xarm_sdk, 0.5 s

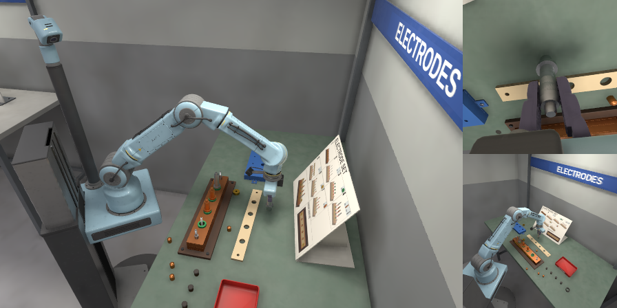R 594 -291 945, 0 0 -100, -58 -82 0, 19. Base. Camera 129 -1042 1734, 31 77 -56, 92 -38 -1
arm.set_servo_cartesian([593.9, -291.0, 945.1, 179.9, -0.1, -35.2])
arm.set_gripper_position(223)
base.move(0.0, 0.0, 0.0)

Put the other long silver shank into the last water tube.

arm.set_servo_cartesian([460.3, -293.4, 1005.3, 179.9, -0.1, -35.2])
arm.set_gripper_position(1)
